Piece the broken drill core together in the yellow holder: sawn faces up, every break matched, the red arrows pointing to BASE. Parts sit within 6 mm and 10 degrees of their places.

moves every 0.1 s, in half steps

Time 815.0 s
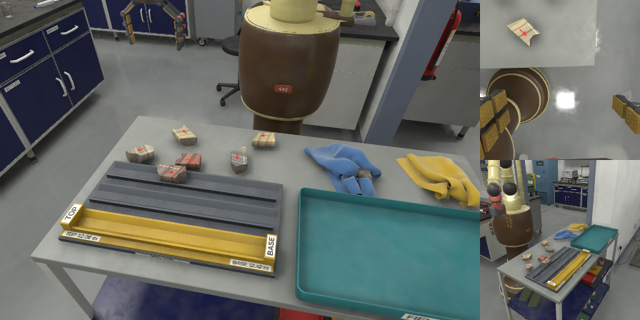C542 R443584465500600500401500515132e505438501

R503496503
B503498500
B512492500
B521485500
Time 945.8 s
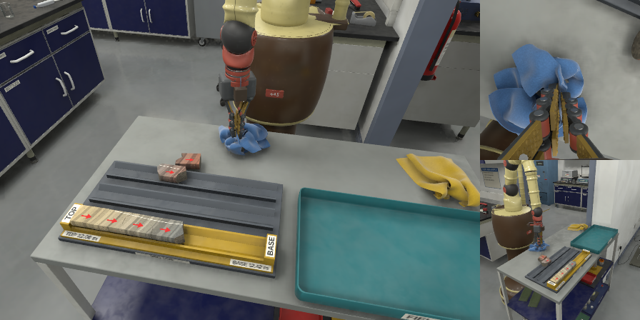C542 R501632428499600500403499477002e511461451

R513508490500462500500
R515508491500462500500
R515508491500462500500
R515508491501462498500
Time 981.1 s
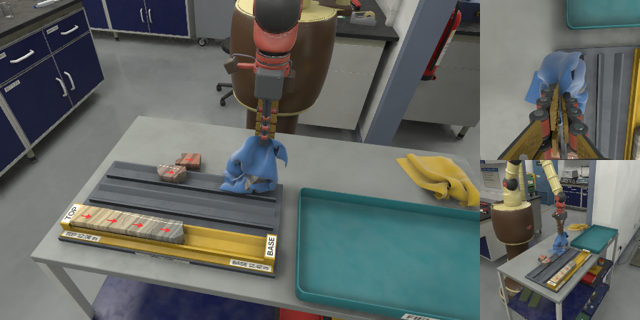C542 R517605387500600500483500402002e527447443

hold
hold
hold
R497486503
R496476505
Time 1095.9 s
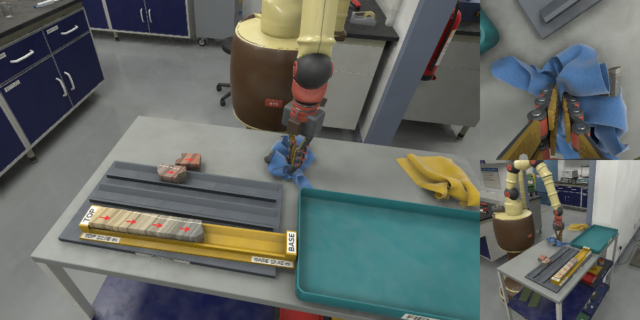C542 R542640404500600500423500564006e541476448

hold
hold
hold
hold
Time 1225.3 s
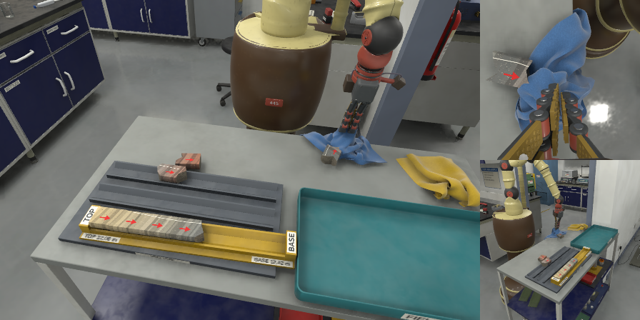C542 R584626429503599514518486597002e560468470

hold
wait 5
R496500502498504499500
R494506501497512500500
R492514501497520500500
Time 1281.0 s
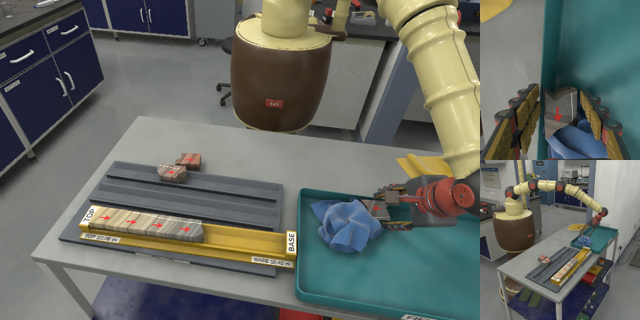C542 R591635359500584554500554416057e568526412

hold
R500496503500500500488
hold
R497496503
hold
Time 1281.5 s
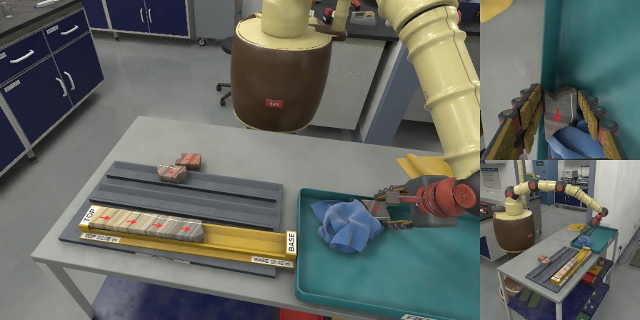C542 R591635359500584554500554416048e568526411

hold
R499496504500500500496
hold
hold
hold
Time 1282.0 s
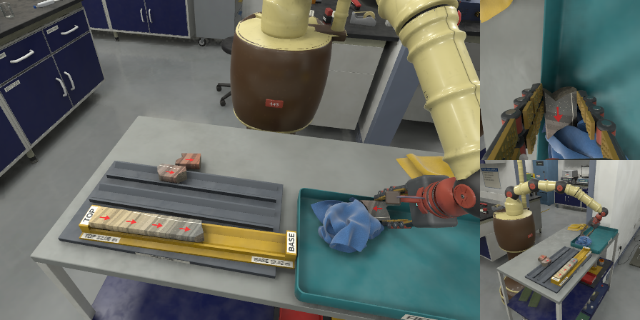C542 R591635359499584554500554416047e568526411

hold
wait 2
R501490496497500497504
R503486490494500498500
R506486487488500498500
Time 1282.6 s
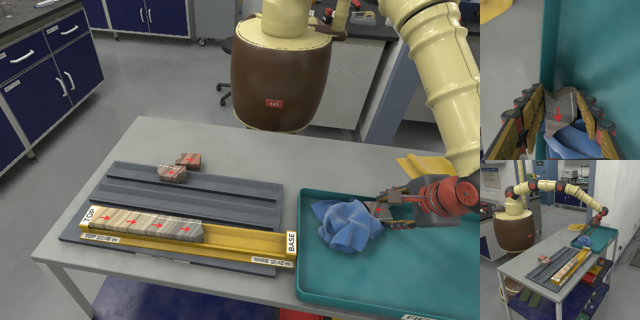C542 R591635358500585553501553415047e568525412

R510490490484500500500
R518488491477502499500
R522490492470502499500
R523488491464502499500
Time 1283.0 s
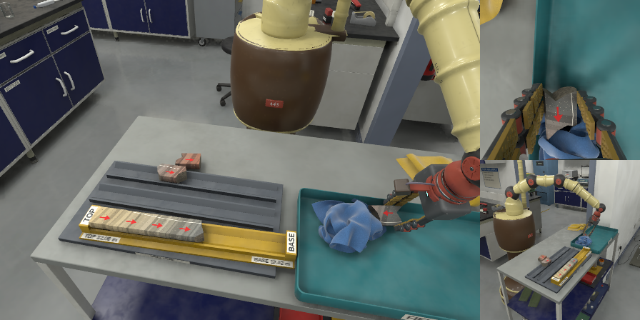C542 R596634355501593536500536407047e569514415

R524490493464502499500
R525490492464502499500
R524492493466504501500
R524494493465504502500
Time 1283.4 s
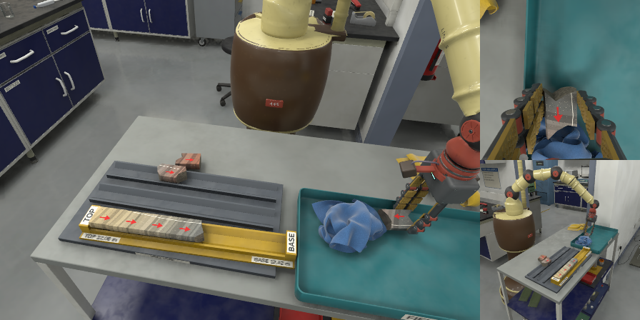C542 R601633353502599511498511401047e572500423

R524496493465504502500
R524498496466506501500
R521498496470508502500
R516500500477506502500
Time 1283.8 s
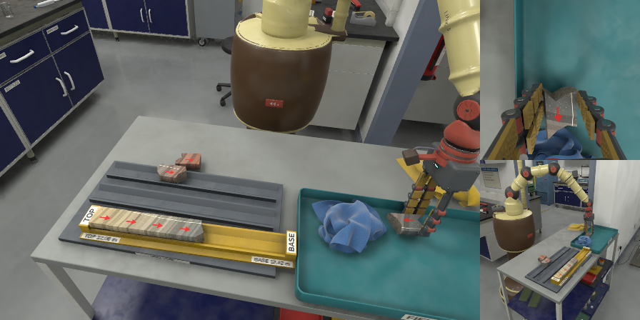C542 R606634352500599488493488401047e576492430

R510498500484502500500
hold
R500496503
hold
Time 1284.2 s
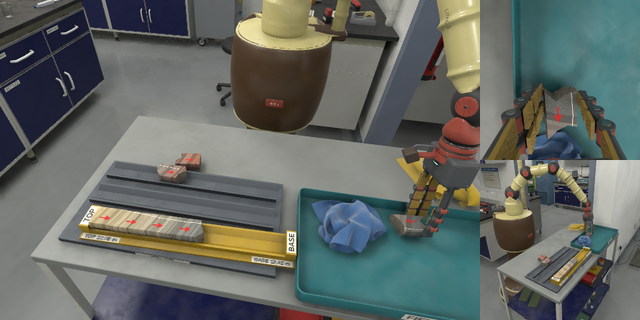C542 R607634351501599483493483402047e577491432

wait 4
R499494502
hold
hold
hold
R497496503
R497498503499502502515
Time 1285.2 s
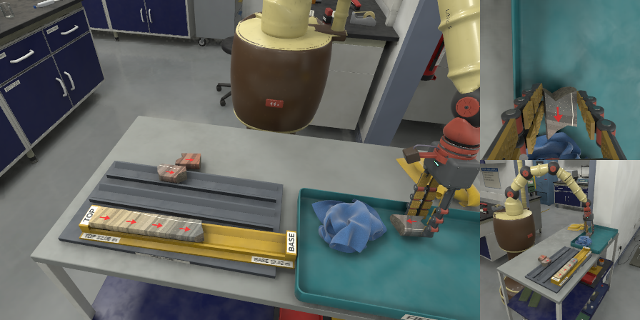C542 R607634351501599483493483402047e577491432

R497498503499502502513
R500496503500500500500
R499496502
Re499518502
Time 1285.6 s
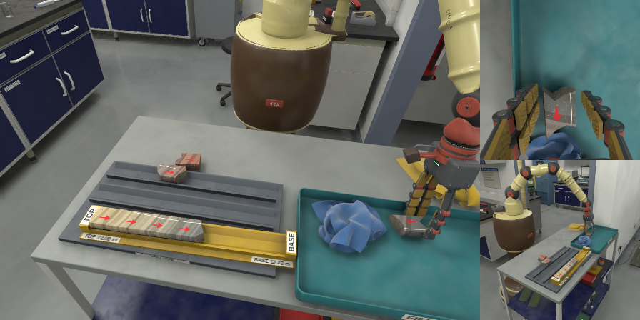C542 R607635351500599483493483402060e577491432

hold
hold
hold
hold
R499478507
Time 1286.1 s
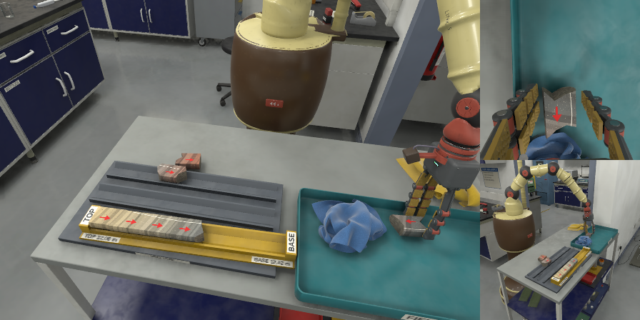C542 R607635351500599483493483402060e577492432

R498458509
R491442511
R476442514504502498500
R449448512511506499500
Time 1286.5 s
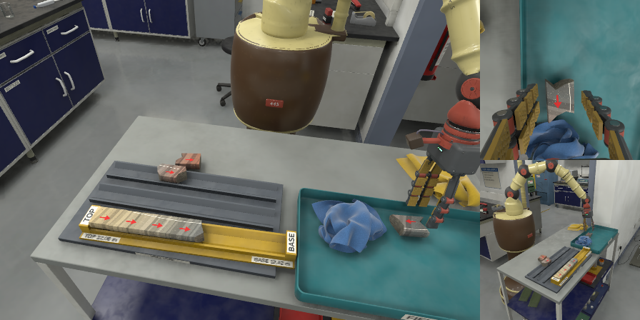C542 R605625353501599483492483402060e575485436

R421460511516508500500
R410466509518508500500
R413468512518508500500
R430470510516506500500
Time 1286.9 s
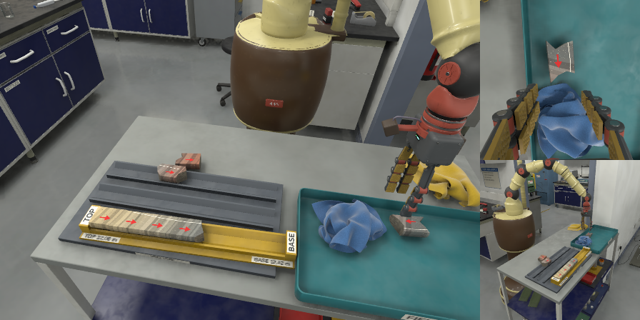C542 R589618355501600495486495401060e565480435

R450476508510504500500
R473486504506502499500
hold
hold
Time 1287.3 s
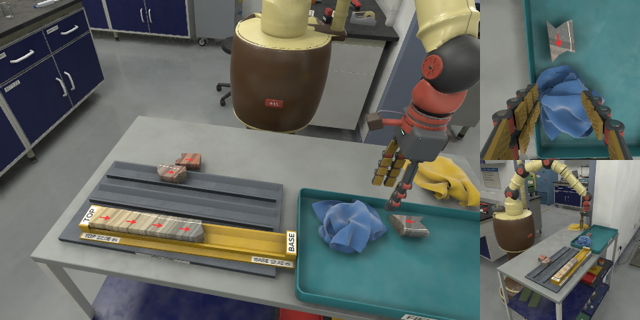C542 R582615356501600500485500401060e561479435

hold
R479504501500500500518
R458512501
R436526502500500500500
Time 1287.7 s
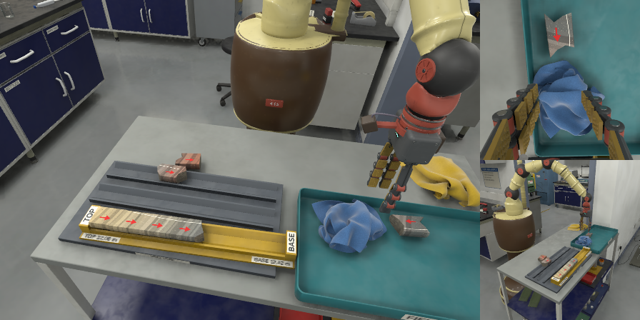C542 R578617356501600500485500401060e559479434

R430532500
R446542503
R472548500
R490550502
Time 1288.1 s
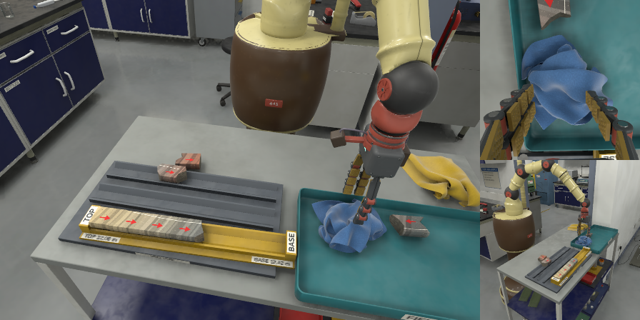C542 R568626355501600500485501401076e555484430

R499548502
R499544502
R497536503
R497520503
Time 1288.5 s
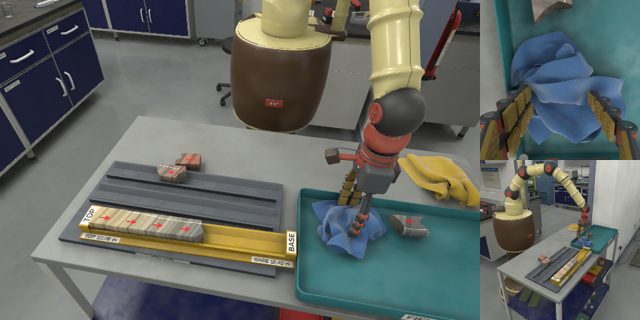C542 R567636355501600501485501401078e555490427

hold
hold
R499496502500500500490
R499498502500500500490
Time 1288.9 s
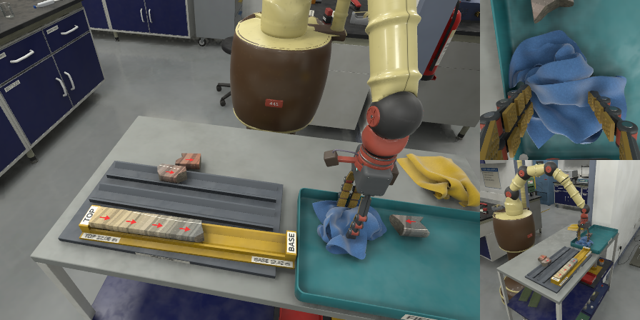C542 R567637355501600500485500401078e555491427

R499498502500500500490
hold
hold
R497496503500500500490
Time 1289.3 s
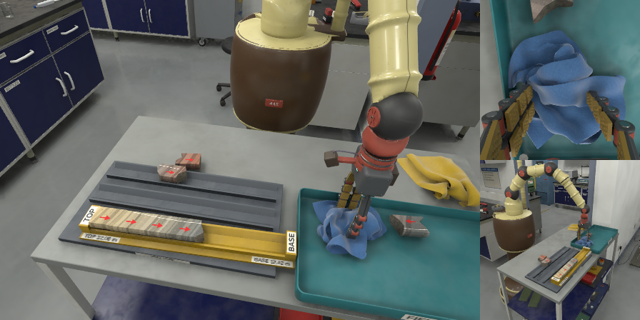C542 R567637355501600500485500401071e555491427

R497496503500500500490
R499496502500500500490
R499496502500500500490
R499496502500500500490
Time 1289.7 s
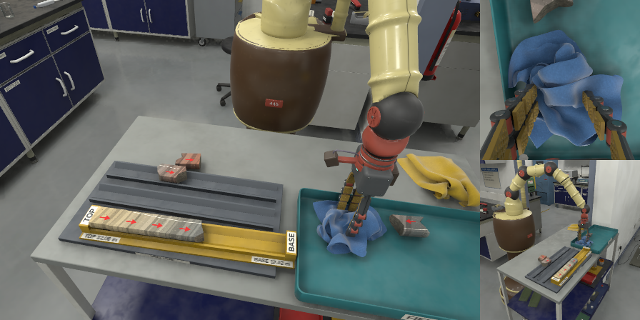C542 R567637355501600500485501401059e555491427

R497498503500500500490
R499498502498500499490
R499498502498500499490
R499496502500500500490
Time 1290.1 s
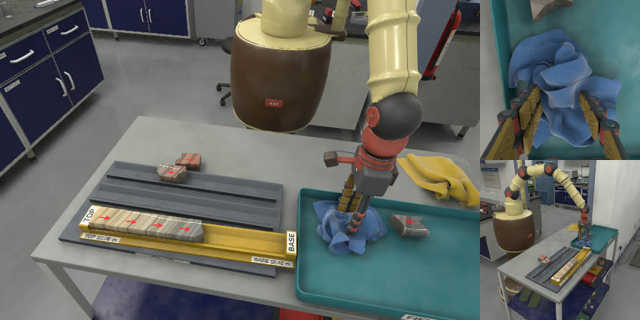C542 R567637355501600500485500401049e555491427

R499496504500500500490
R500496503500500500490
R497496503500500500490
R499496502500500500490
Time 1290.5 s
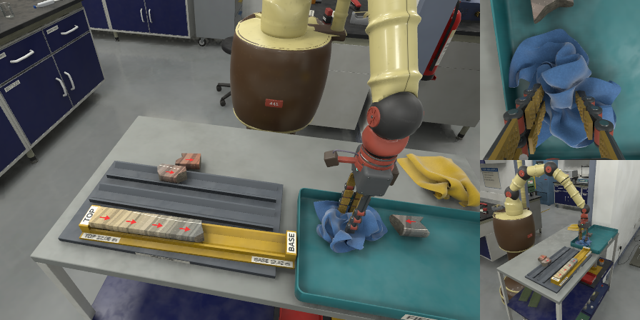C542 R567637355501600500485500401040e555491427

R499498502500500500490
R499498502500500500490
R499496502500500500490
R497496503500500500490
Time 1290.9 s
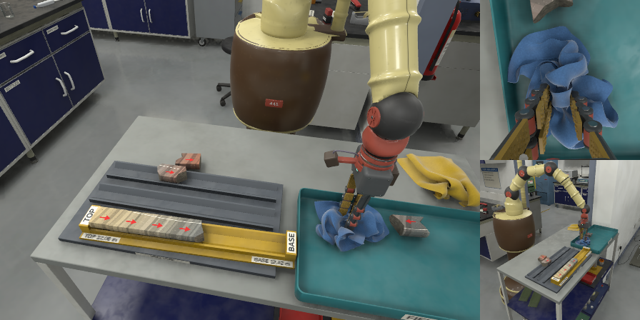C542 R567637355501600500485501401025e555491427

R497498503500500500490
R499498504500500500490
R500498503500500500492
R500498503500500500494
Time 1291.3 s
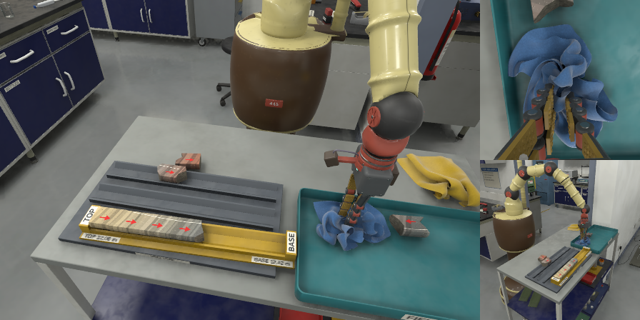C542 R567637355501600501485501401011e555491427

R499498502500500500494
hold
hold
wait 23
R497482503
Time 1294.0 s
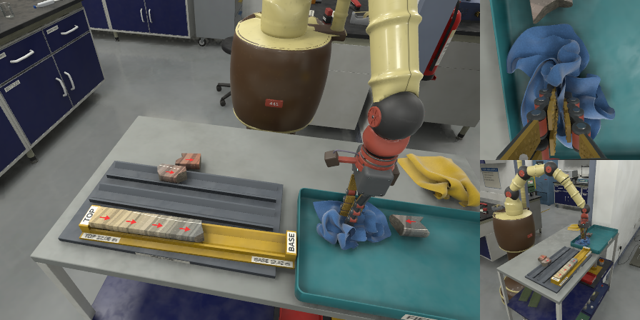C542 R567637355501600500485501401006e555491426

R497462503
R496444502
R496436502
R497432503
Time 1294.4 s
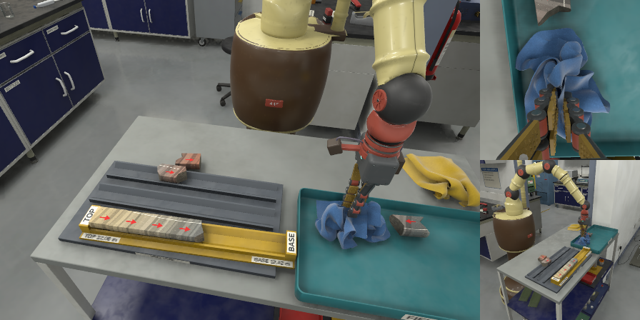C542 R567628355501600500485500401006e554485430

R501430506
R502424510
R505420517500500500500
R504420521
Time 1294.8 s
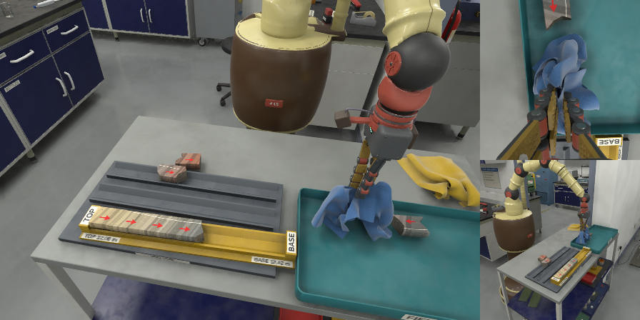C542 R568613357501600500485500401006e554475437

R504422521
R502432517
R501446511
R499468507
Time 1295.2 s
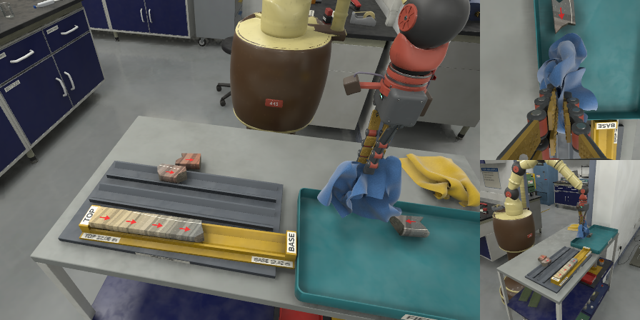C542 R568600360501600500485500401006e553467443

hold
hold
hold
hold
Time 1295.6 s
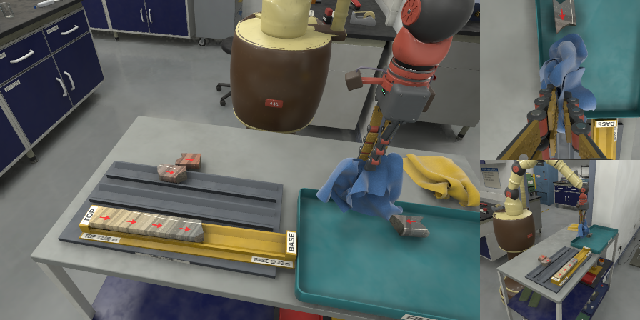C542 R569598360501600500485501401006e553466444

hold
hold
hold
R504496524
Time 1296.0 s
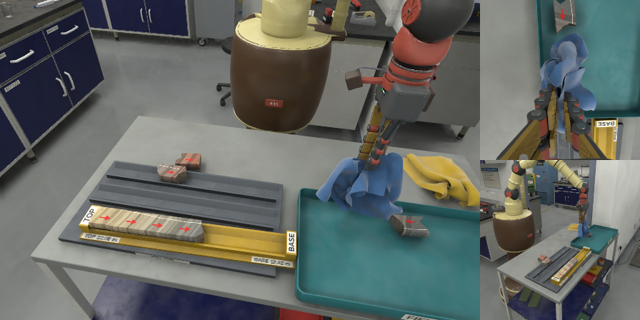C542 R569598360501600500485501401006e553466444

R509498549
R513498575
R516500591
R517502599
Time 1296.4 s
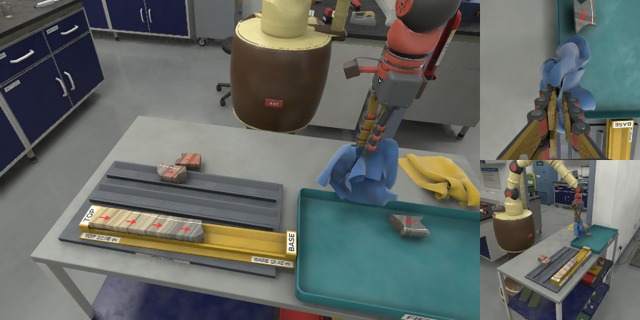C542 R571598371501600500485500401006e554460452

R514504602
R514512597
R513524588
R512542574
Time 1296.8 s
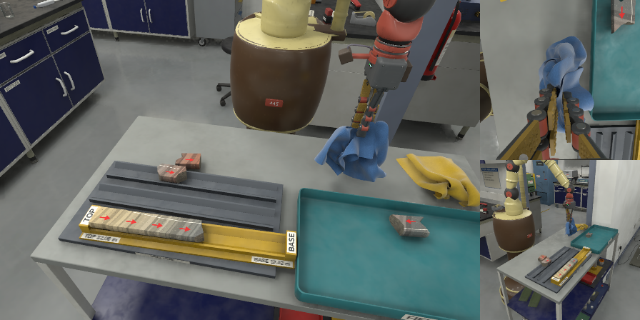C542 R575602394500600500485500401006e556455463

R508554556
R505562538
R502564523
R501564511
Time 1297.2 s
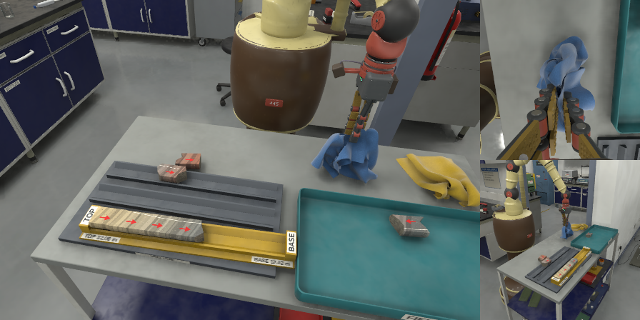C542 R577615402500600501485501401006e558460460

R499562504
R497562503498500499490
R497560503
R497556503
